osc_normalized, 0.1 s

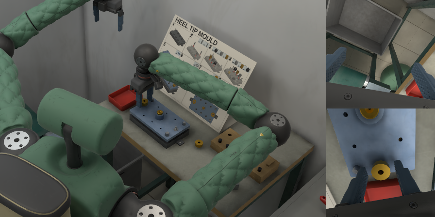R 591 127 73, 1 0 -100, -99 16 0, 45. L 797 453 190, 0 0 -100, 0 -100 0, 110. Camera -594 -631 1283, 65 37 -66, 54 -84 6

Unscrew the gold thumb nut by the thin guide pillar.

[-0.002, 0.003, 0.000, 0.000, 0.002, -0.128, 0.17, 0.000, 0.000, 0.000, 0.000, 0.000, 0.000, -1.00]
